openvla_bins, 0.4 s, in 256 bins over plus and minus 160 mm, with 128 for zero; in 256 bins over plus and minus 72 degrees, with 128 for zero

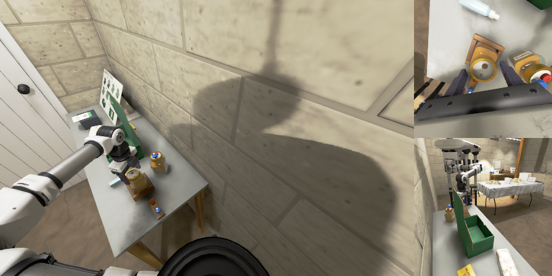R -325 157 667, 0 73 68, 21 -66 72, 74. Base. Camera 698, 0 -73 -68

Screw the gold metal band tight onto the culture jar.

128 128 128 128 68 72 171 128 128 128
